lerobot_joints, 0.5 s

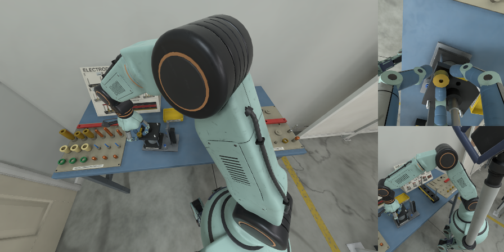R joints -32 24 95 -4 55 70, 428 270 1009, 0 1 -100, 81 -58 -1, 31, tips 0 -23 146, 20 12 146, -21 11 147. Torso joints 280. Base. Head -24 54. Camera 39 180 1520, 53 -24 -81, -41 -91 0
{"j1.pos": -31.9, "j2.pos": 23.9, "j3.pos": 94.8, "j4.pos": -4.5, "j5.pos": 54.8, "j6.pos": 69.8, "grip.pos": 22, "thumb_x.pos": 0.0, "thumb_y.pos": -23.0, "thumb_z.pos": 146.3, "index_x.pos": 20.3, "index_y.pos": 12.1, "index_z.pos": 146.3, "middle_x.pos": -20.8, "middle_y.pos": 11.4, "middle_z.pos": 146.8, "t1.pos": 280.0, "forward.pos": 0.0, "left.pos": 0.0, "turn_left.pos": 0.0, "pan.pos": -24.0, "tilt.pos": 54.3}

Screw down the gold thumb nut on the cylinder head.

{"j1.pos": -31.9, "j2.pos": 23.8, "j3.pos": 95.1, "j4.pos": -4.5, "j5.pos": 54.6, "j6.pos": 95.4, "grip.pos": 25, "thumb_x.pos": 0.0, "thumb_y.pos": -25.2, "thumb_z.pos": 146.3, "index_x.pos": 22.5, "index_y.pos": 13.0, "index_z.pos": 146.3, "middle_x.pos": -23.3, "middle_y.pos": 13.3, "middle_z.pos": 146.4, "t1.pos": 280.0, "forward.pos": 0.0, "left.pos": -0.1, "turn_left.pos": 0.0, "pan.pos": -24.0, "tilt.pos": 54.3}
